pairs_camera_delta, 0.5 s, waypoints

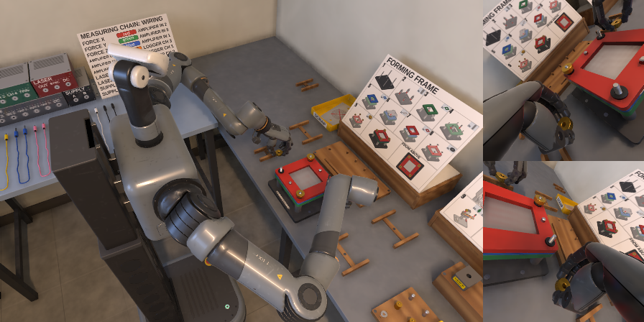R 353 134 1124, 3 67 74, 32 -71 63, 20, tips 17 28 123, 25 63 124, 6 66 125, -14 59 121. L 143 -34 1277, 4 66 75, -99 15 -8, 20, tips 17 -28 123, 25 -64 125, 6 -66 125, -14 -60 121. Base. Camera 1014, -3 -67 -74

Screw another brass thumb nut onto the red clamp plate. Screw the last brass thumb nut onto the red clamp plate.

R: position x=-36 y=-82 z=-16 rotation rx=-0.1 ry=-0.2 rz=+0.1 grip=-15 thumb thumb_x=+0 thumb_y=+8 thumb_z=-2 index index_x=+0 index_y=-4 index_z=-1 middle middle_x=+0 middle_y=-5 middle_z=-1 ring ring_x=+0 ring_y=+0 ring_z=+0 | L: position x=-1 y=+12 z=-98 rotation rx=-0.4 ry=-0.4 rz=+0.4 grip=-16 thumb thumb_x=+1 thumb_y=-11 thumb_z=-2 index index_x=-1 index_y=+7 index_z=-1 middle middle_x=+0 middle_y=+5 middle_z=-1 ring ring_x=+0 ring_y=+2 ring_z=+0 | base forward=+0 left=+0 turn_left=+0.0
